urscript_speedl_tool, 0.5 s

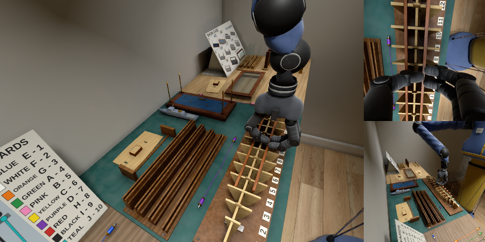R 218 411 396, 0 100 -1, 85 -1 -52, 0, tips 0 -13 159, 15 9 160, -15 9 160. Base. Camera 509, -7 59 80, 99 12 0

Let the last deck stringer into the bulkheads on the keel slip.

speedl(in_tool([0.001, 0.000, 0.017, 0.00, 0.00, 0.00]), a=5)
rq_move(255)
set_thumb([0.000, 0.000, 0.000])
set_index([0.000, 0.000, 0.000])
set_middle([0.000, 0.000, 0.000])
set_base([0.000, 0.000, 0.000])
